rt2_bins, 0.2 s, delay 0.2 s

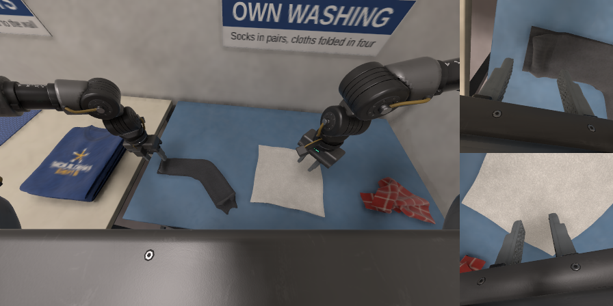R 378 -265 948, 0 0 -100, 79 61 0, 33. L 445 305 876, -1 -7 -100, -4 -100 7, 60. Base. Head 0 57. Camera 120 1 1416, 54 0 -84, 0 -100 0

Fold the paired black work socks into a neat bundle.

0 128 128 128 128 128 128 178 128 128 125 128 128 127 116 128 128 128 128 128
